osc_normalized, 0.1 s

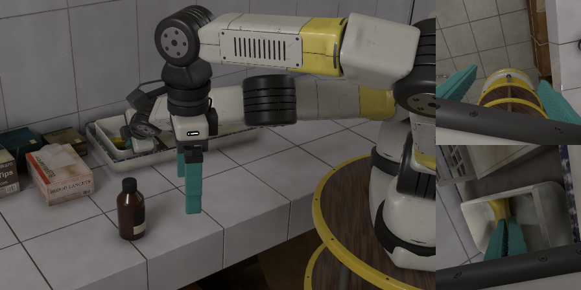R 797 -242 35, 43 -63 -64, -36 53 -77, 5. L 502 343 290, 0 -1 -100, 34 -94 1, 100. Camera 313 1186 841, 15 -87 -48, -98 -17 2

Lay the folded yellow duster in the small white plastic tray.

[-0.012, 0.012, 0.020, 0.000, 0.000, 0.000, 0.44, 0.000, 0.000, 0.000, 0.000, 0.000, 0.000, -0.82]
